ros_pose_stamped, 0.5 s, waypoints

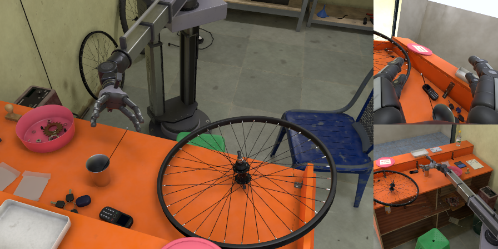R 854 -678 252, 97 -23 0, -21 -90 39, 120, tips 18 -67 147, 18 69 147, -18 69 147, -18 -69 147. Camera 1584 -861 957, -62 36 -70, 49 87 1
pose: {position: {x: 0.8537, y: -0.6781, z: 0.2522}, orientation: {x: 0.706, y: 0.059, z: 0.671, w: 0.221}}
gripper: {position: 0.1204}
thumb: {thumb_x: 0.0185, thumb_y: -0.0673, thumb_z: 0.1473}
index: {index_x: 0.0184, index_y: 0.0690, index_z: 0.1467}
middle: {middle_x: -0.0184, middle_y: 0.0690, middle_z: 0.1469}
ring: {ring_x: -0.0184, ring_y: -0.0693, ring_z: 0.1465}

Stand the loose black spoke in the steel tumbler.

pose: {position: {x: 0.7867, y: -0.6624, z: 0.2514}, orientation: {x: 0.706, y: 0.059, z: 0.671, w: 0.221}}
gripper: {position: 0.1256}
thumb: {thumb_x: 0.0185, thumb_y: -0.0743, thumb_z: 0.1463}
index: {index_x: 0.0184, index_y: 0.0738, index_z: 0.1467}
middle: {middle_x: -0.0184, middle_y: 0.0738, middle_z: 0.1469}
ring: {ring_x: -0.0184, ring_y: -0.0736, ring_z: 0.1466}
